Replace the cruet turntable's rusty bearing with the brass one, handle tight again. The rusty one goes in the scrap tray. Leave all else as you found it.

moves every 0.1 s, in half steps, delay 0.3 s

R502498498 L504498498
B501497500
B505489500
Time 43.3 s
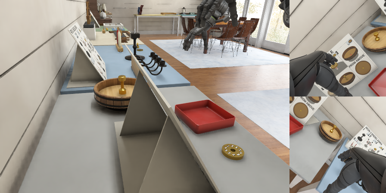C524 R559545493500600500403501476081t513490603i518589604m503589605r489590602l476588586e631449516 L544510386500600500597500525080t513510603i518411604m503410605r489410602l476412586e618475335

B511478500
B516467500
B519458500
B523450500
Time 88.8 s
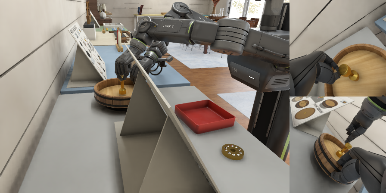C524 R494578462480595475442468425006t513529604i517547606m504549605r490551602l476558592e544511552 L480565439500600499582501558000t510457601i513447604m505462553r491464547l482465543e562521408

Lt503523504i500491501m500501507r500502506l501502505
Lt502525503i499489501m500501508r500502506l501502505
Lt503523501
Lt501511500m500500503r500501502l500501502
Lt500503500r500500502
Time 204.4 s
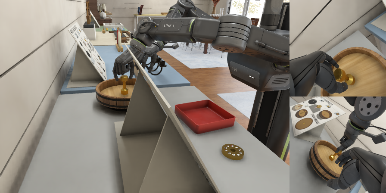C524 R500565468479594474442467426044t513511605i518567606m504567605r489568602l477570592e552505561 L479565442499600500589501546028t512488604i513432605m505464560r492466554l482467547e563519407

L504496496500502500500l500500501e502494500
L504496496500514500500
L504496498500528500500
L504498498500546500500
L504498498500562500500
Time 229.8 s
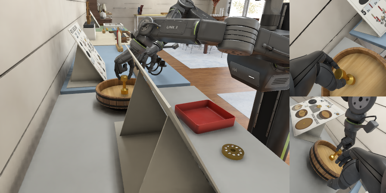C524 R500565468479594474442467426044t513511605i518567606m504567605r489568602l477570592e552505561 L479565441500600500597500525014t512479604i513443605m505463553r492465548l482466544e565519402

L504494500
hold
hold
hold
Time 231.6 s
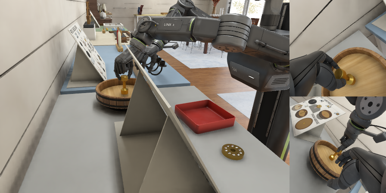C524 R500565468479594474442467426044t513511605i518567606m504567605r489568602l477570592e552505561 L479564441500600500588500547014t512479604i513443605m505463553r491465547l482465543e563518408

Lt500502500i500499500
Lt500502500i500499500
Lt500505500i500496500
Lt500508500i500491500m500501504r500502502l500501503
Lt500506500i500493500m500501506r500501505
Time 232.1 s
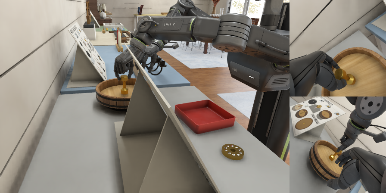C524 R500565468479594474442467426044t513511605i518567606m504567605r489568602l477570592e552505561 L479564441500600500588500547018t513482605i513440606m505463553r492465547l482465543e563518408

Lm500501506l500501505
Lm500500505r500500503
Lr500500502
Lm500500502r500500502l500500501
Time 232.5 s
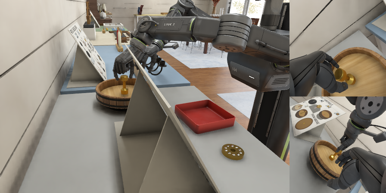C524 R501565468479594474442467426044t513511605i518567606m504567605r489568602l477570592e552505561 L479564441500600500588500547028t512488605i513432606m505464559r492466551l482467546e563518408

L502500500l500500501
L504502500m500500501r500500502l500500502
L504502500500512500500e502496494
L504502498500526500500
L504500498500544502500
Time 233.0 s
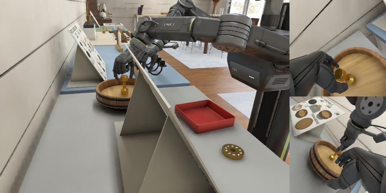C524 R500565468479594474442467426044t513511605i518567606m504567605r489568602l477570592e552505561 L480565441500600500588500547028t513489605i513432606m505464562r492466555l482467550e563519408

L504498498500560500500
L502498498500574500500
L502498498500582500500
L502498498502588502500e508534456
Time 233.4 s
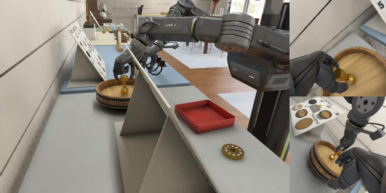C524 R501565468479594474442467426044t513511605i518567606m504567605r489568602l477570592e551505561 L480565441500600500597500523028t513489605i513432606m505464562r492466555l482467550e564518403

L502498498502590502500
L502498498502586502500
L502498498502582502500
L502498498502570502500
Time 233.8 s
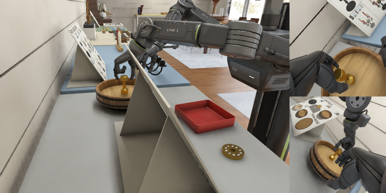C524 R501565467479594474442467426044t513511605i518567606m504567605r489568602l477570592e552505561 L480565441500600500598500480028t513489605i513432606m505464562r492466555l482467550e566523395

L502500500502558500500
L502500500500540500500
hold
hold
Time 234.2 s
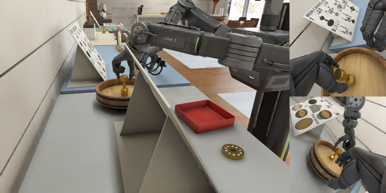C524 R500565467479594474442467426044t513511605i518567606m504567605r489568602l477570592e552505561 L480565441500600501581501442028t513489605i513432606m505464562r492466555l482467550e565530395

hold
hold
hold
Lt500495500i499504500
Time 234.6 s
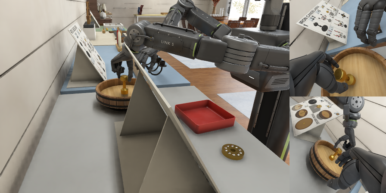C524 R501565467479594474442467426044t513511605i518567606m504567605r489568602l477570592e552505561 L480565441500600500576500434028t513489605i513432606m505464562r492466555l482467550e564531396

hold
Lt500495500i500505500
Lt500496500i500506500
Lt500496500i500507500
Lt500496500i500507500
Lt500496500i500507500
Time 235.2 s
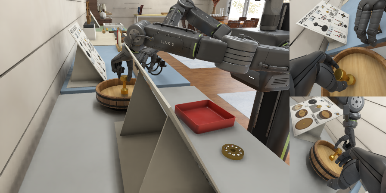C524 R501565467479594474442467426044t513511605i518567606m504567605r489568602l477570592e552505561 L480565441500600500576500435020t513483605i513438606m505464562r492466555l482467550e564531396

Lt500498499i500504499
Lt500492498i501510497m500500499r500500499l501500499
Lt501485496i503516495m500500497r500500497l501500498
L504498498500496500500t501481495i503519494
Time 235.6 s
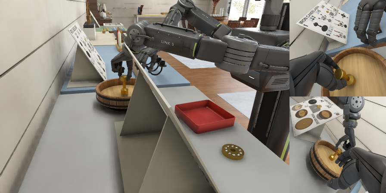C524 R500565467479594474442467426044t513511605i518567606m504567605r489568602l477570592e552505561 L480565441500600500576500435015t513481604i512444605m505464561r492466554l482467549e564531396

L504498498500482500500i503518494m500500497l500500498
L504498498500464500500i503519494m500500497r500500498l500500498e508480490
L504498498500446500500t502482495r500500498
L504498498500434500500m500500497r500500498l500500498
L502498500500422500500
L502498500500416502500t504483495m500500497r500500498l500499498
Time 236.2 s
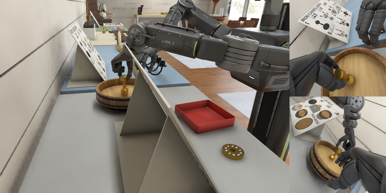C524 R500565467479594474442467426044t513511605i518567606m504567605r489568602l477570592e552505561 L480565441500600500583500444014t511480604i513444606m505464558r492466552l482467547e565528395

L502498500500410502500e498458536
L502498498500410502500
L504498498500414500500m500499499r500499498l500499498
L504496500500422500500
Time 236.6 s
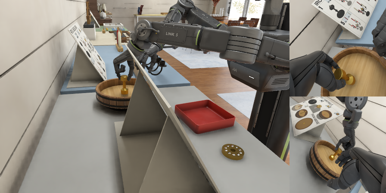C524 R501565467479594474442467426044t513511605i518567606m504567605r489568602l477570592e552505561 L479565441500600500600500490014t512480604i513443606m505464554r492467549l482466545e566522396

L502498500498434500500
L502496500498450500500
L502494502498470500500r500499500
L504492502
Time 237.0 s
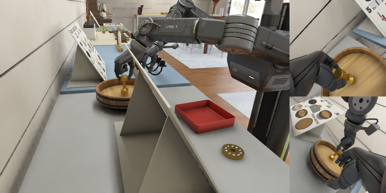C524 R500565467479594474442467426044t513511605i518567606m504567605r489568602l477570592e552505561 L479565441500600501595500531014t512480604i513443606m505463553r492466547l482465543e564518405

hold
Lt505482496i502518494r499499499
L504494502
hold
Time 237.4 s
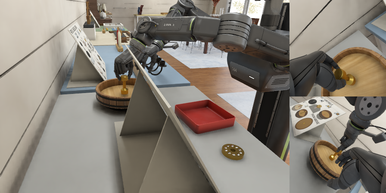C524 R500565467479594474442467426044t513511605i518567606m504567605r489568602l477570592e552505561 L479565441500600500588500547014t512480604i513444606m505463553r492465547l482465543e563518408

hold
L504498500
hold
hold
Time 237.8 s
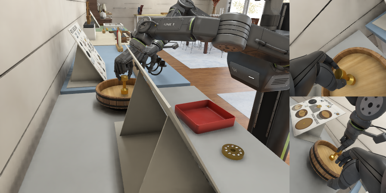C524 R500565467479594474442467426044t513511605i518567606m504567605r489568602l477570592e552505561 L479565441500600500588500547014t513480605i512444606m505463553r491464547l482465543e563518408

hold
L504498500
hold
hold
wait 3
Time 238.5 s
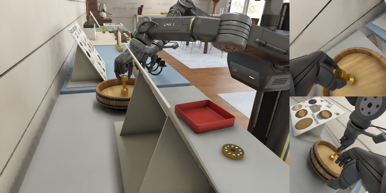C524 R500565467479594474442467426044t513511605i518567606m504567605r489568602l477570592e552505561 L479565441500600500588500547015t513480605i513443606m505463553r491464547l482465543e563518408

hold
Lt502482495
Lt502484496i503517495
Lt501493498i501508498
Lt500501500i499500500
Li499499500
Lt500502500i500499500
Lt501502500i501499500
Lt501504500i501497500
Lt500508500i501491499m500501504r500501503l500501503
Lt499506500i500492499m500500505
Lm500500505r500501506l501502505
Lm500500505r500501503l500500503
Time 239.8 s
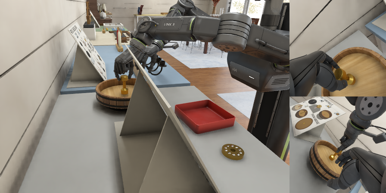C524 R501565468479594474442467426044t513511605i518567606m504567605r489568602l477570592e552505561 L479565441500600500588500547025t514487605i513435605m505463555r491465548l481466544e563518408

Lm500500504l500500502
Li500501500r500500502l500500501
Ll500500501
Lm500500501
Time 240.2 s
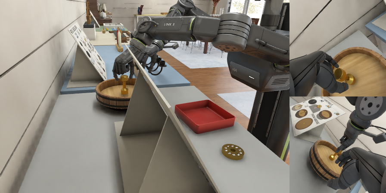C524 R500565468479594474442467426044t513511605i518567606m504567605r489568602l477570592e552505561 L479565441500600500588500547029t513489605i513432605m505463561r491466552l481466548e563518408

L504498500500510502500r500500502l501500501
L502498502500524502500
L502498500500542500500
L502498498500558500500l500501501
L502498498502572500500
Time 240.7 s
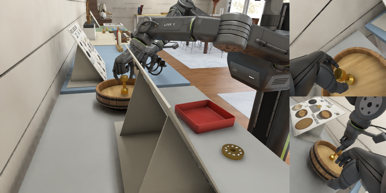C524 R500565468479594474442467426044t513511605i518567606m504567605r489568602l477570592e552505561 L479565442499600500590501543029t513489605i513433605m505463562r491466555l482466549e564518407

L502498496502582500500
L504498496502588500500e508532454
L502498496500590502500
L502498496502588502500
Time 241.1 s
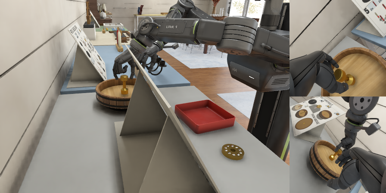C524 R501565467479594474442467426044t513511605i518567606m504567605r489568602l477570592e552505561 L479565442500600500600500507029t513489605i513433605m505463562r491466555l482467550e565521399

L504500498502582502500
L504500498502572502500
L504500500502560502500
L502500500500542500500
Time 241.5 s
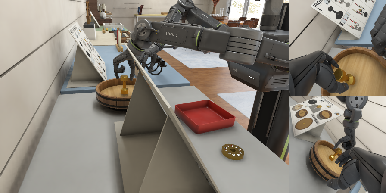C524 R501565467479594474442467426044t513511605i518567606m504567605r489568602l477570592e552505561 L480565441500600500591500459029t513489605i513433605m505463562r491466555l482467550e565527394

hold
hold
hold
hold
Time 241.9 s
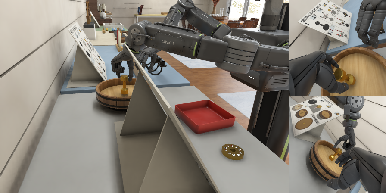C524 R500565467479594474442467426044t513511605i518567606m504567605r489568602l477570592e552505561 L480565441500600501576500435029t513489605i513433605m505463562r491466555l482467550e564531396

hold
Lt500496500i500504500
Lt500495500i500505500
Lt500495500i500505500
Lt500496500i500504500
Lt500496500i500504500
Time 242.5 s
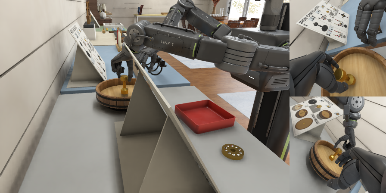C524 R501565467479594474442467426044t513511605i518567606m504567605r489568602l477570592e552505561 L480565441500600500576500435024t513487605i513436605m505463562r491466555l482467550e564531396

Lt500496500i500504500
Lt500496500i500504500
Lt499500500i500504500
Lt500499500i500501500
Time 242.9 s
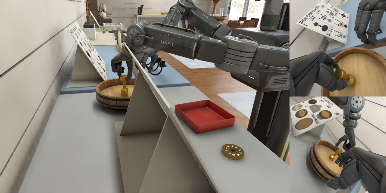C524 R501565467479594474442467426044t513511605i518567606m504567605r489568602l477570592e552505561 L480565441500600500576500435017t513482605i513441605m505463562r491466555l482467550e564531396

Lt500492498i501506498m500500499r500500499l500500499
Lt501484496i502513496m500500497r500500497l501500498
Lt501480494i502516495
L504498500500496502500t501482495m500500497l501500498
L502496500500484502500i502516495m500500497r500500498l501500498
L502496500500468500500r500500498e506480494
L502496500500448500500t502482495m500500497r500500498l500500498
